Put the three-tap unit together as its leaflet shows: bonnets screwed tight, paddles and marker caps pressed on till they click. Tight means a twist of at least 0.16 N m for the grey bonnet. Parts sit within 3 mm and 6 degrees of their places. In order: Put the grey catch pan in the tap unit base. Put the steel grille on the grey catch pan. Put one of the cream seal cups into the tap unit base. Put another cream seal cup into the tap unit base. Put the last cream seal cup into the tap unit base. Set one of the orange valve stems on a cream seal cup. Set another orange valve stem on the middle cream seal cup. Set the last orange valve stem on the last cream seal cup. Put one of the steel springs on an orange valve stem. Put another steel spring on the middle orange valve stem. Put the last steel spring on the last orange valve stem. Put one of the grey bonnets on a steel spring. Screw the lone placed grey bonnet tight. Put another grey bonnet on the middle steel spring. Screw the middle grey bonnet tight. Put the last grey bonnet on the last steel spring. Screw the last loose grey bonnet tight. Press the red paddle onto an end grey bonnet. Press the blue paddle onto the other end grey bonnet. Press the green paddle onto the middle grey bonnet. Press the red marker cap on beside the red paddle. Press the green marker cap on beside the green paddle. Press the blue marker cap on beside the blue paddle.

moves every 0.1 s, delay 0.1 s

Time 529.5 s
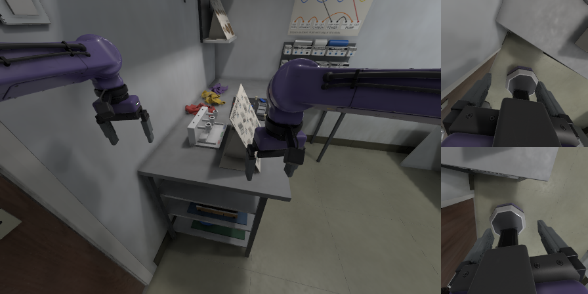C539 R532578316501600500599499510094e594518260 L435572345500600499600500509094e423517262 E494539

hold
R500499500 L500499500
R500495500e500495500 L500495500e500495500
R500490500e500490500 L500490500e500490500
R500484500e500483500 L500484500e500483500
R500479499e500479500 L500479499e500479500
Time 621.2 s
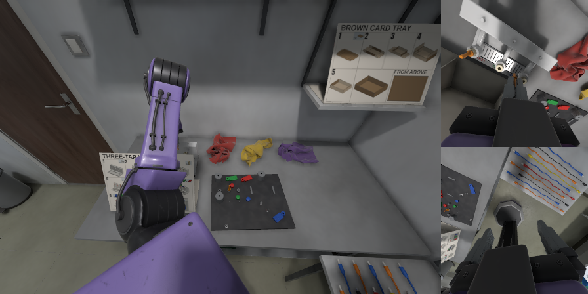C546 R593576246500600500559499419094e577516163 L438649402501600499597499526006e468541344 E553545

L484503495500505501500
L491503497
L496501498
hold
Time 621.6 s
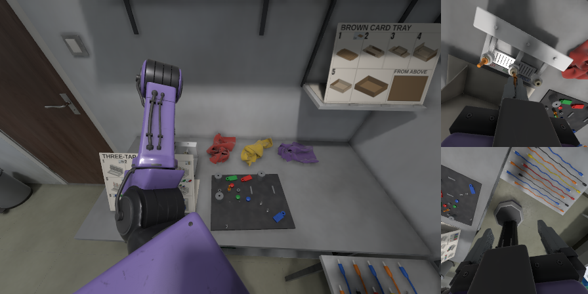C546 R593576246500600499559499419094e576516163 L432650400500600499598500520006e465542345 E553545

hold
hold
L501501500
L501503500
L500505500
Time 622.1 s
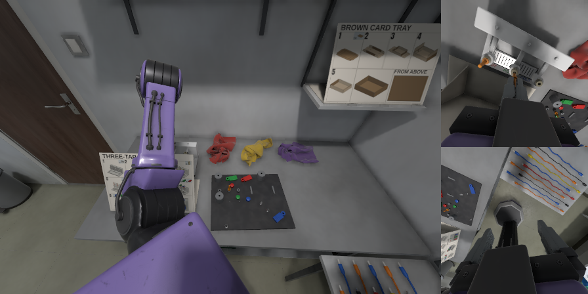C546 R593576246500600499559499419094e576516163 L432651400500600499598500520006e465542345 E553545

L500506500
L500509500
L500511499
L500514500
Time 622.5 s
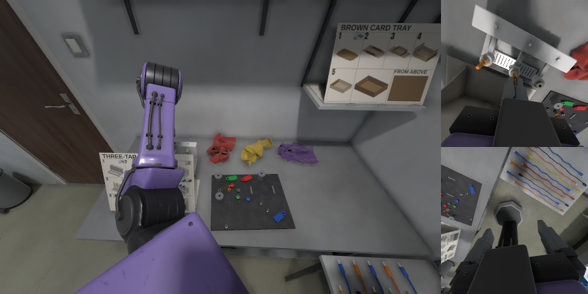C546 R593576246500600499559499419094e576516163 L432653400500600499598500520006e464543345 E553545

L500513500
L500509500
L500504500
hold
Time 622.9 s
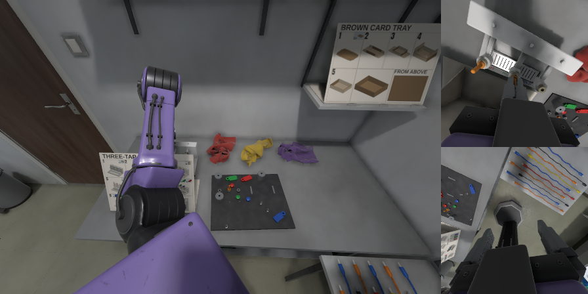C546 R593576246500600499559499419094e576516163 L432657400500600499598500520006e464546346 E553545

hold
L500500500500500499516
L500500500
hold
hold
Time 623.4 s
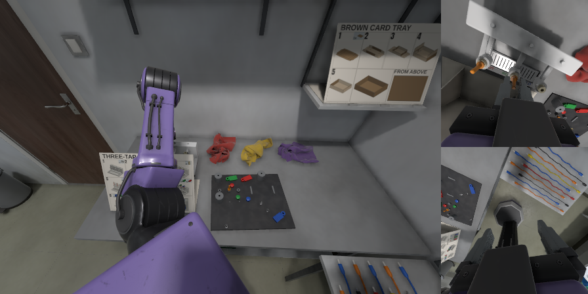C546 R593576246500600499559499419094e576516163 L432658400501600499598500520022e463546347 E553545

L500497499
L500486499
L501473500
L505463502500498501500
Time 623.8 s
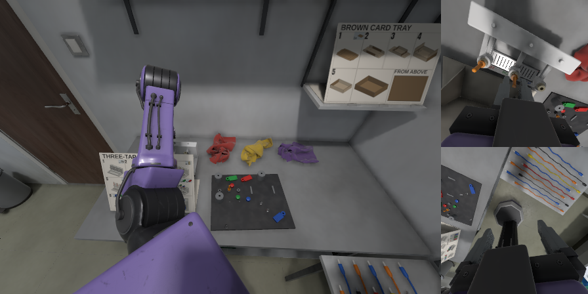C546 R593576246500600499559499419094e576516163 L432655400501600499598499520022e463545346 E553545

L514462504500495500504
L532472509500488500500
L550486512500481500500
L565498512500475500500
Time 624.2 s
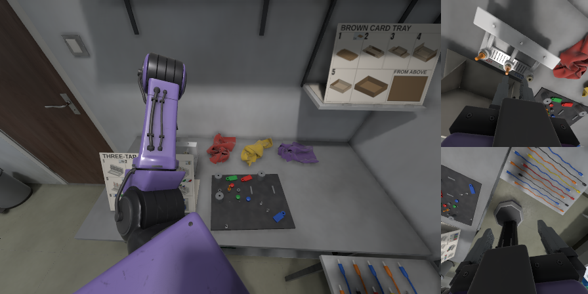C546 R593576246500600500559499419094e577516164 L439643402501600500596499529026e468538343 E553545

L571504508500472500500e548506496
L573508502500470500500
L572510495500469500500
L570512487500468499500
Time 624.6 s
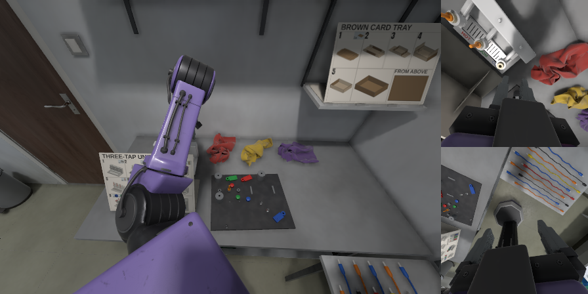C546 R593576246500600499559499419094e576515163 L464644404500600500580500561026e485539341 E553545

L567514479500467499500
L563517468500466499500
L559518460500466500500e544500472
L552519452500467500500e540499470
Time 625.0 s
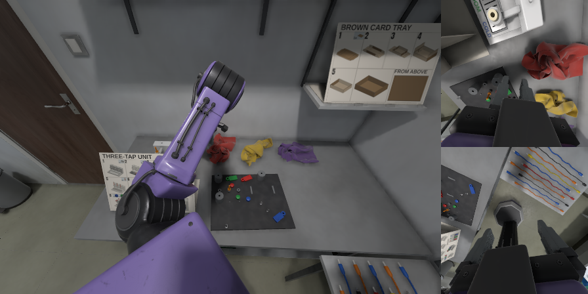C546 R593576246500600499559499419094e576515163 L489650395500600500548500588026e501541334 E553545

L546521447500469499500e536499469
L539522443500470499500e531498468
L534524440500472499500e527499468
L528526438499474500500
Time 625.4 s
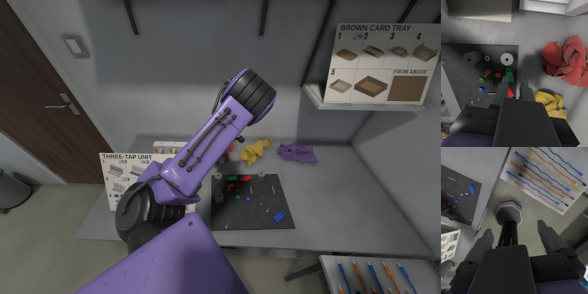C546 R593576246500600499559499419094e576516164 L507659373500600501506499600026e517541320 E553545

L523528441499477500500
L516529453499482500500
L509528469500488500500
L504519484
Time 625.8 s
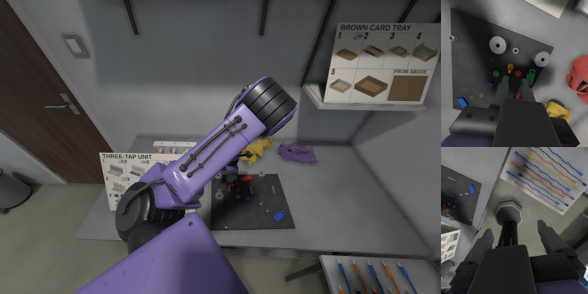C546 R593576246500600500559499419094e576516164 L513669356500600501482499598026e522542315 E553545

L501509494
hold
hold
hold
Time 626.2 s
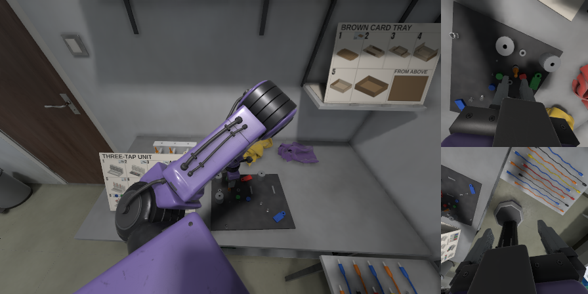C546 R593576246500600499559499419094e576515163 L514672354500600501480500598026e523543315 E553545

L498502501
L497506502
L497514502
L499519501
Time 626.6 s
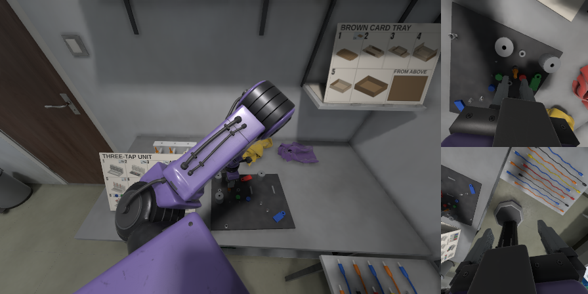C546 R593576246500600500559499419094e576516164 L513673354500600501480500598026e522544316 E553545

L500522501e501517512
L500521500500499500500e502518510
L500516500
L500510500
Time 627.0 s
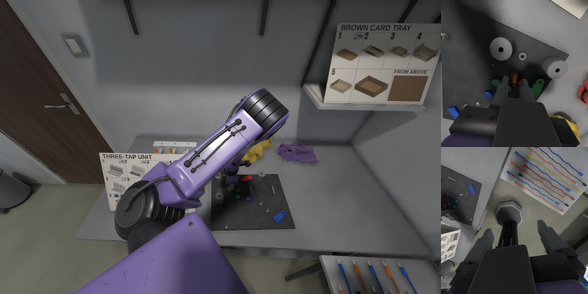C546 R593576246500600500559499419094e576516163 L513681354500600500480500598026e522549320 E553545

hold
hold
L500500500
L500500500500500500474
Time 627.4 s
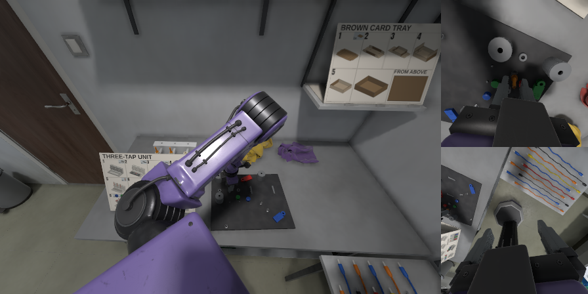C546 R593576246500600500559499419094e576516163 L513682354500600500479500598026e523552321 E553545

hold
hold
hold
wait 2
L500487500
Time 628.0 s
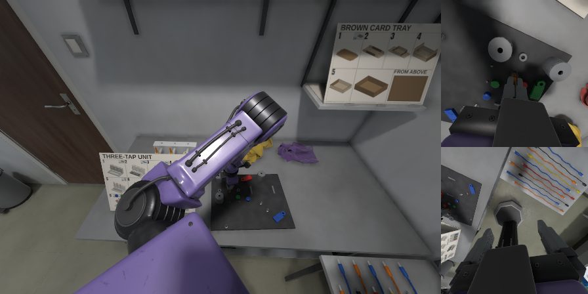C546 R593576246500600499559499419094e576516163 L513682354500600500480500598006e523552321 E553545

L500472500500501500500
L500452505500503500500
L499439513500506500500e497464471
L495437528500512500500e493469479
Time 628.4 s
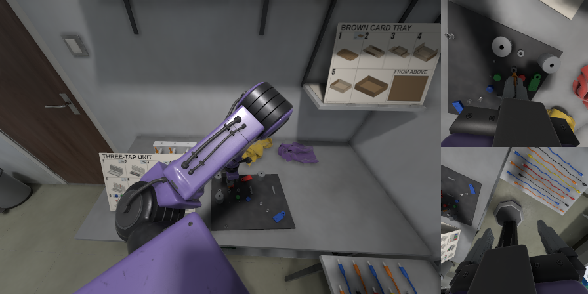C546 R593576246500600499559499419094e576516163 L513668356501600501483499599006e522541314 E553545

L489443543499519500500e489479494
L482455556499527500500
L475465564500533500500
L465475565500537501500
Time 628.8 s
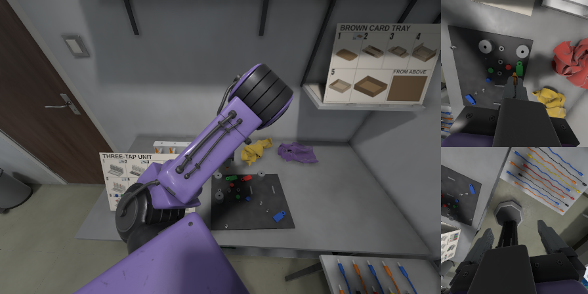C546 R593576246500600500559500419094e576516164 L509651371501600500507500600006e518536314 E553545

L457481562500540501500
L449488553501542500500e462506539
L444493544501543500500
L438499532501542500500
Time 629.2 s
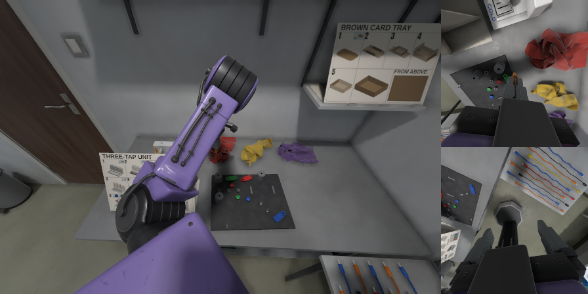C546 R593576246500600500559500419094e576516163 L493645393501600499555500583006e506536328 E553545

L433503522501541500500
L430508511501539500500
L430510503500536500500
L442510498500528501500
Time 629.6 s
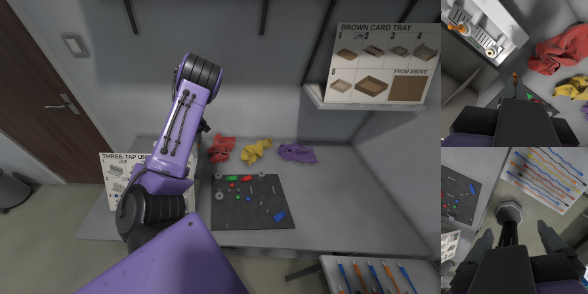C546 R593576246500600500559499419094e576516163 L469646400501600500589499546006e489537338 E553545

L456509495500520501500
L472508495501513501500
L483508496500508500500
L491505498500504500500
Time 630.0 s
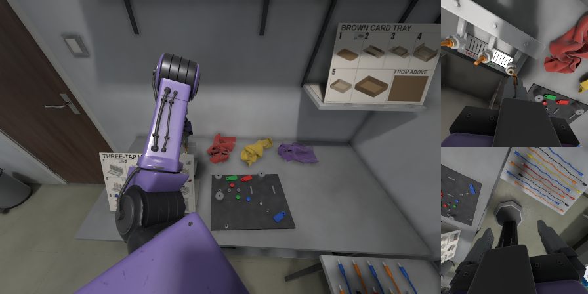C546 R593576246500600500559499419094e577516163 L454650399500600500597500522006e477538342 E553545

hold
hold
hold
hold
L501500498
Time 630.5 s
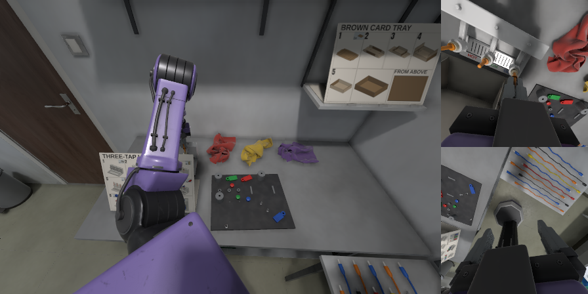C546 R593576246500600499559499419094e576516163 L452651399500600499598500520006e475539342 E553545

L500501497
hold
L500500499
hold
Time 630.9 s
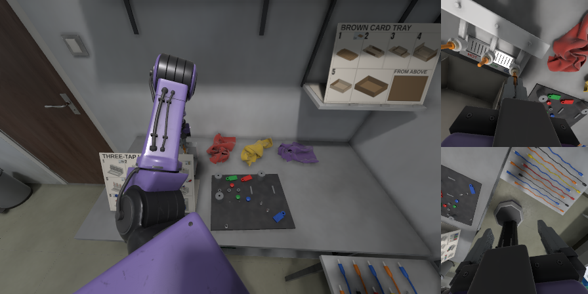C546 R593576246500600499559499419094e576516163 L452651398500600499598500520006e475538342 E553545

hold
L500503500
L500506501
L499510500
L499513500
L499515499
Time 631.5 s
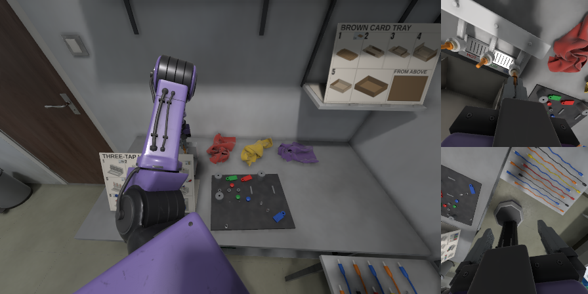C546 R593576246500600499559499419094e576516163 L452653399500600499598500520006e474540343 E553545

L500514499
L500509499
hold
hold
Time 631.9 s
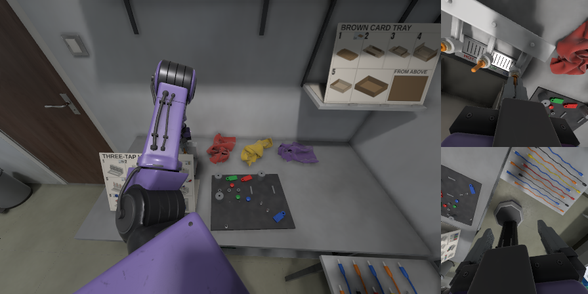C546 R593576246500600499559499419094e576515163 L452658398500600499598500520006e474542345 E553545

hold
L500500500
L500500500500500500516
hold
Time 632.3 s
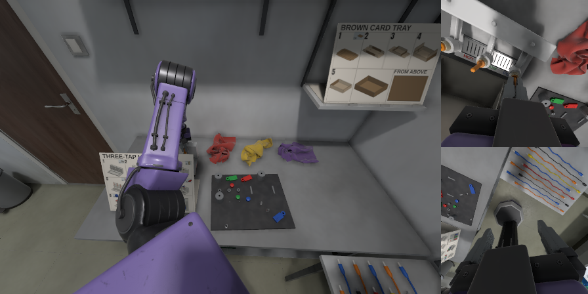C546 R593576246500600500559499419094e576516163 L452658398500600499598500520006e473542345 E553545

hold
hold
L500497500
L500485500
L502471500e508483490
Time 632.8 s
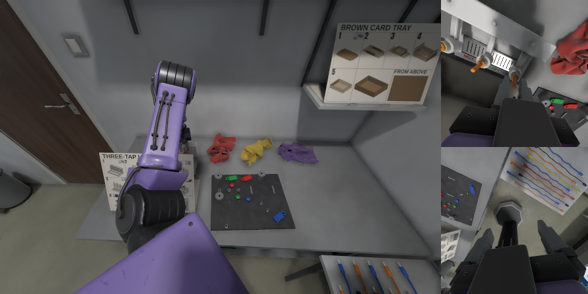C546 R593576246500600499559499419094e576516163 L452658398500600499598500520022e474542345 E553545

L508462501500502500500e512479486
L519463502500504500510
L540476503500508500500
L560490504500512500500
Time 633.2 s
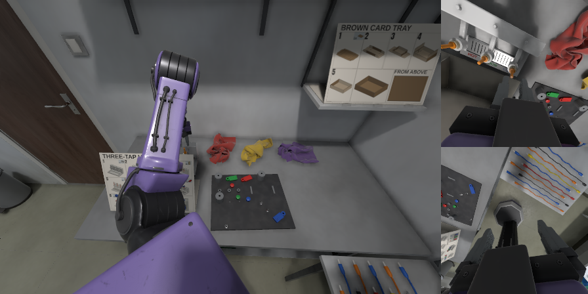C546 R593576246500600499559499419094e577516164 L455646399501600500598499518032e477536340 E553545

L574502503500516500500
L578507501500517500500
L578509495500518500500
L577509488500518500500
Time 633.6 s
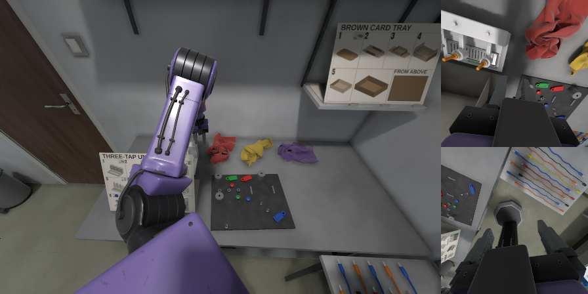C546 R593576246500600499559499419094e576515163 L478645399500600500600500501032e488535337 E553545

L574512480500519500500e536506487
L572514474500519499500e535506485
L569517469500519499500
L567519465499519500500
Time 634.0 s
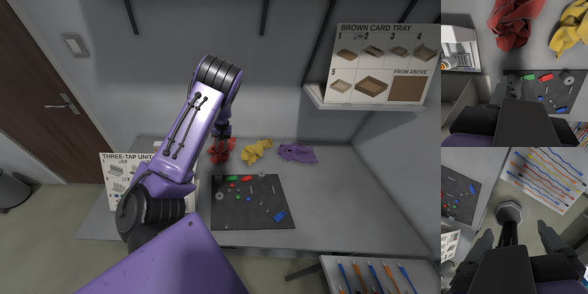C546 R593576246500600499559499419094e576516164 L505649394500600500597500478032e501537332 E553545

L562521459500519500500
L558523453500519499500
L551524446500519499500
L546525442500518500500
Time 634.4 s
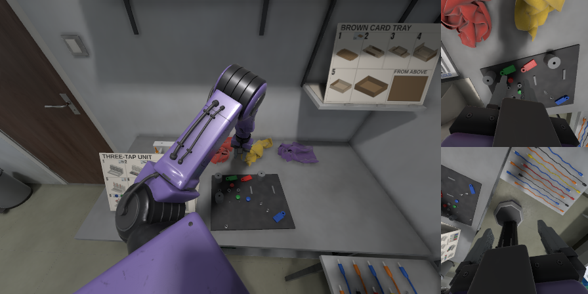C546 R593576246500600499559499419094e576516163 L528657379500600500589500455032e512540325 E553545

L542526440500517500500
L539528438499516500500
L533532438499515499500
L527536441500514499500e524518477
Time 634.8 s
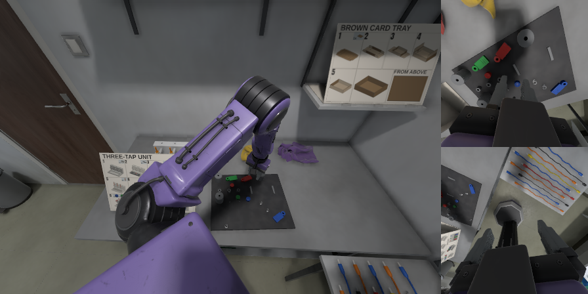C546 R593576246500600499559499419094e576516164 L544666358499600500577501437032e521542316 E553545

L518538453500511499500
L511534467500507500500
L505522483
L502510493
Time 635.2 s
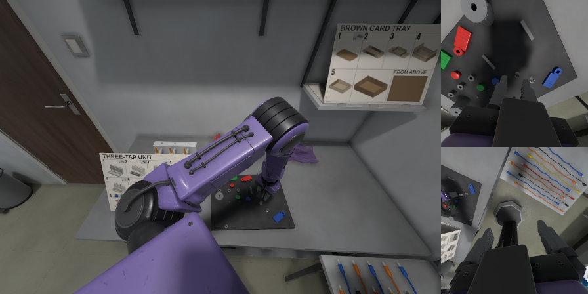C546 R593576246500600500559499419094e576516164 L552681339499600500567500426032e529551309 E553545

L501502500
hold
hold
L498512501
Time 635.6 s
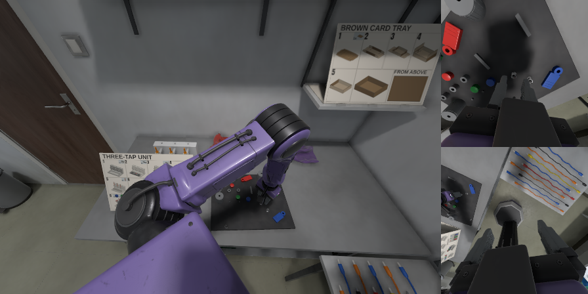C546 R593576246500600499559499419094e576516163 L553682338500600500567500426032e530552309 E553545

L497523503
L497528502
L499524501
L500517499
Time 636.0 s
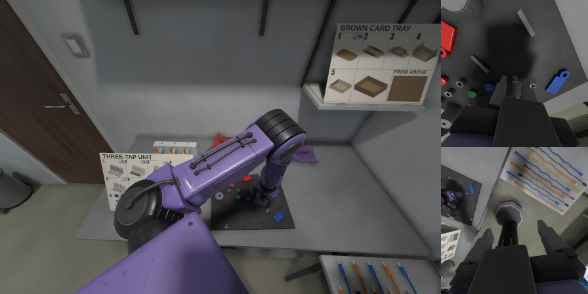C546 R593576246500600500559499419094e576516163 L552688339499600500567500426032e530557312 E553545

L500510499
hold
hold
hold
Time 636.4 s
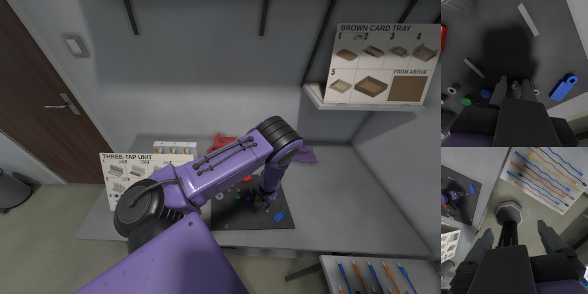C546 R593576246500600500559499419094e576516164 L552693339499600500567500426032e531561313 E553545

L500500500500500500475
hold
hold
L500500500
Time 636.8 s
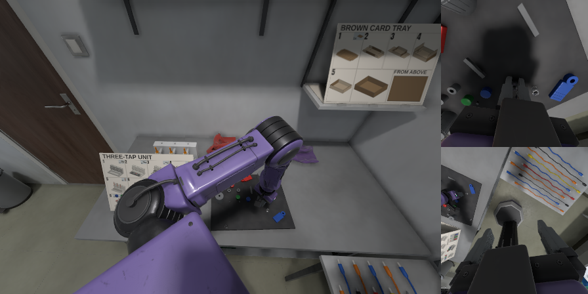C546 R593576246500600499559499419094e576516163 L552693338499600500567500426013e531561313 E553545

hold
hold
L499486502
L496470506
L489454518500499500500
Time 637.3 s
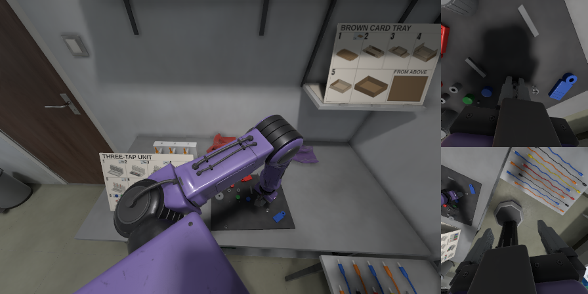C546 R593576246500600499559499419094e576516163 L551689339500600500567500426013e530557312 E553545

L481447530500497500500
L473448543499496500500
L467454551499495500500
L461463555499494501500e471478521
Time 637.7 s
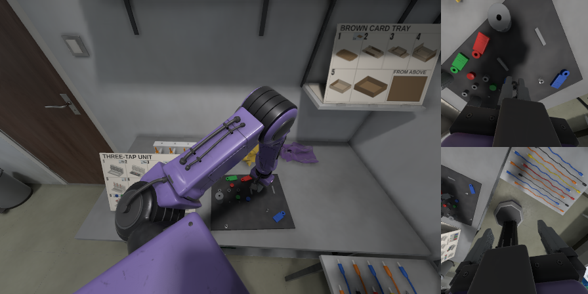C546 R593576246500600500559500419094e576516164 L543670353500600500570499428013e521543318 E553545

L456469556500494501500e471484521
L452473555500494501500e470489522
L449476553500494500500e469492523
L446479551500493500500e468494523
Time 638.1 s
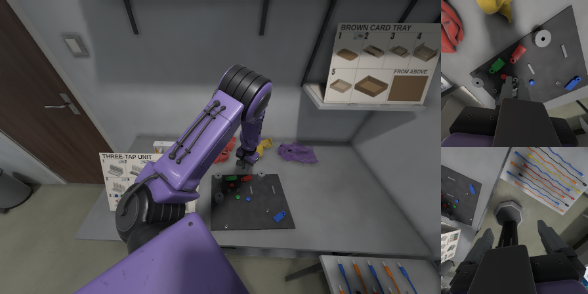C546 R593576246500600500559500419094e576515163 L529661370500600499574499433013e512538323 E553545

L443481550501493500500
L440485547501493501500
L438486543500493501500
L435487538500492501500
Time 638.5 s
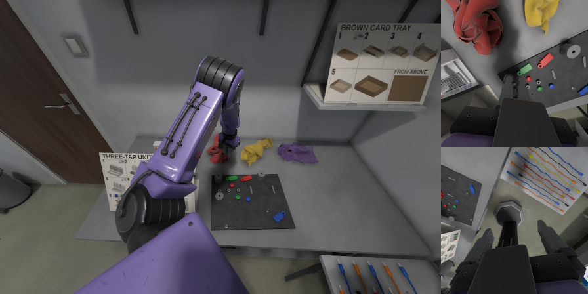C546 R593576246500600500559499419094e576516163 L509654389500600499580499440013e500537332 E553545

L432488533500492500500
L429490528501492500500
L427492524501493500500
L426494519500493500500
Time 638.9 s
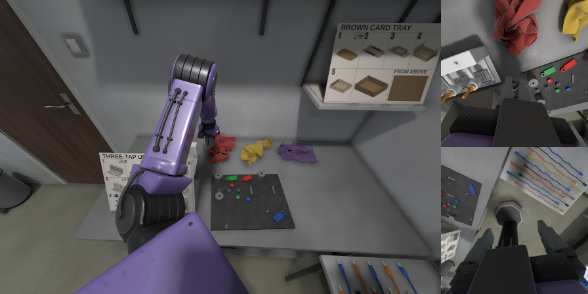C546 R593576246500600500559499419094e576516163 L484650401500600499585499448013e486537339 E553545

L425495514500493501500
L424497509500492501500e466507508
L424499504500493501500
L423500499500493500500
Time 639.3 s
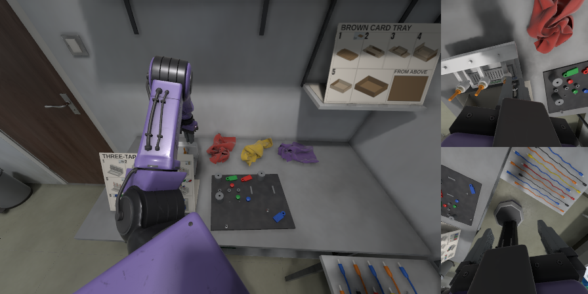C546 R593576246500600500559499419094e576516163 L457648406500600499590499456013e472539343 E553545

L424501494500493500500
L425503490501493501500
L428504488500494501500
L440505489500495501500
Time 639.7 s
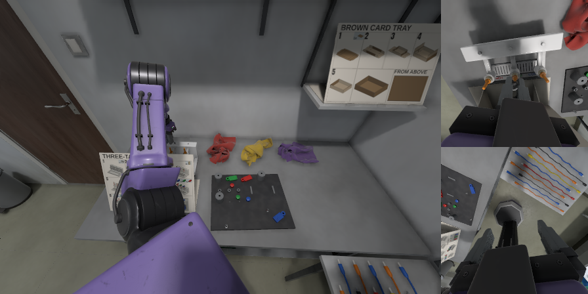C546 R593576246500600500559499419094e577516163 L426649404500600500594499465013e455543344 E553545

L454505491
L470506494500498501500
L482505496
L491504497500499500500
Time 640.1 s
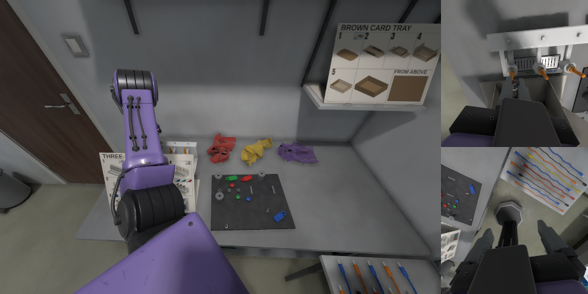C546 R593576246500600500559499419094e577516163 L413651401500600499595500468013e449546344 E553545

hold
hold
hold
L501500500
L502501501
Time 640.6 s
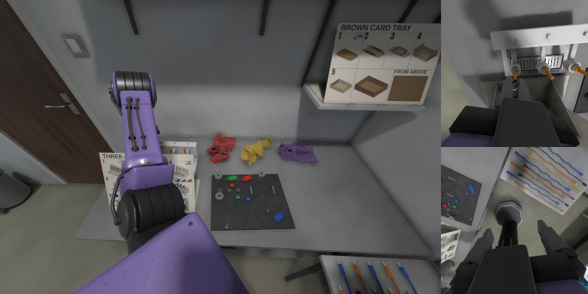C546 R593576246500600499559499419094e576516163 L411652401500600499595500468013e447547344 E553545

hold
hold
hold
L501503499
L501506499
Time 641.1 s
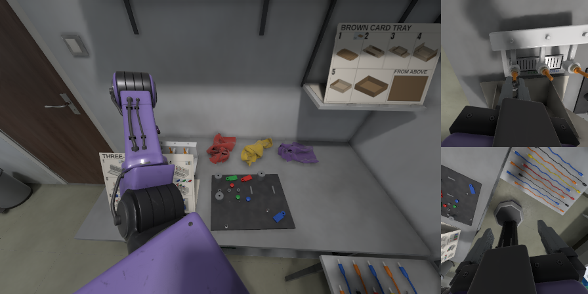C546 R593576246500600499559499419094e576516163 L412652401500600499595500468013e447547344 E553545

L500510499
L500512500
L500514500
L500514500
